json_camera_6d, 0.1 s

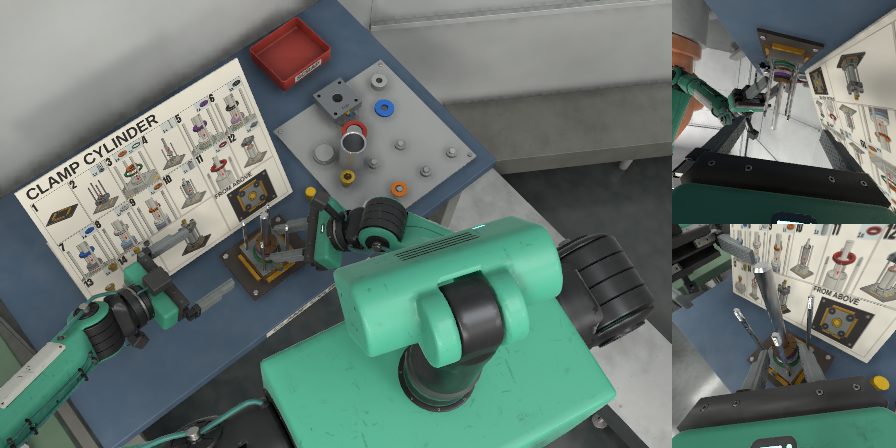R -98 34 1491, -83 15 53, 10 -90 42, 43. L -217 61 1397, 72 -50 49, -67 -68 29, 110. Base. Camera 1436, 4 -42 -91
{"right": {"position": [-0.098, 0.034, 1.491], "rotation": [-0.542, -0.402, -0.737, 0.099, -0.902, 0.420], "gripper": 0.043}, "left": {"position": [-0.217, 0.061, 1.397], "rotation": [-0.189, 0.539, 0.821, -0.673, -0.680, 0.291], "gripper": 0.110}, "base": [0.000, 0.000, 0.000]}

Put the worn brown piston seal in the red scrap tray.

{"right": {"position": [-0.100, 0.033, 1.491], "rotation": [-0.542, -0.403, -0.737, 0.099, -0.902, 0.420], "gripper": 0.043}, "left": {"position": [-0.217, 0.061, 1.397], "rotation": [-0.189, 0.539, 0.821, -0.673, -0.680, 0.291], "gripper": 0.110}, "base": [0.000, 0.000, 0.000]}
